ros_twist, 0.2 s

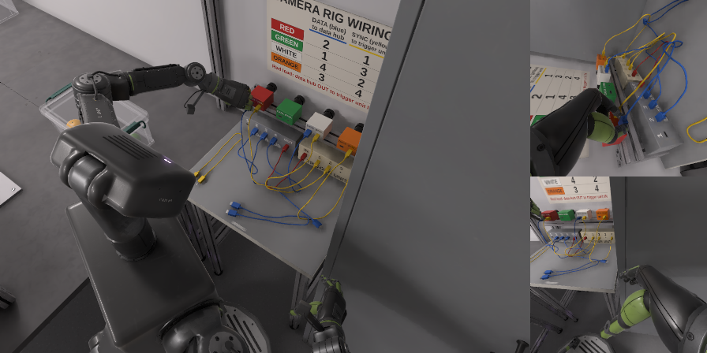R 312 -144 135, -14 61 -78, 98 22 -1, 96, tips 15 -12 123, 21 106 124, 4 106 125, -13 107 122, -28 104 102. L 502 485 177, 57 20 -80, -42 90 -7, 3, tips 17 -35 125, 17 -60 126, 7 -45 63, -10 -43 56, -22 -42 51. Base. Camera 61 -356 1085, 30 50 -81, 85 -53 -1

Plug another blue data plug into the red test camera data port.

right_twist: {linear: {x: 0.000, y: 0.000, z: 0.000}, angular: {x: 0.00, y: 0.00, z: 0.00}}
right_gripper: {position: 0.096}
right_thumb: {thumb_x: 0.000, thumb_y: 0.000, thumb_z: 0.000}
right_index: {index_x: 0.000, index_y: 0.000, index_z: 0.000}
right_middle: {middle_x: 0.000, middle_y: 0.000, middle_z: 0.000}
right_ring: {ring_x: 0.000, ring_y: 0.000, ring_z: 0.000}
right_little: {little_x: 0.000, little_y: 0.000, little_z: 0.000}
left_twist: {linear: {x: -0.010, y: -0.002, z: -0.002}, angular: {x: 0.00, y: 0.00, z: 0.03}}
left_gripper: {position: 0.000}
left_thumb: {thumb_x: -0.006, thumb_y: 0.001, thumb_z: 0.000}
left_index: {index_x: 0.000, index_y: 0.000, index_z: 0.000}
left_middle: {middle_x: 0.000, middle_y: 0.000, middle_z: 0.000}
left_ring: {ring_x: 0.000, ring_y: 0.000, ring_z: 0.000}
left_little: {little_x: 0.000, little_y: 0.000, little_z: 0.000}
cmd_vel: {linear: {x: 0.000, y: 0.000}, angular: {z: 0.00}}
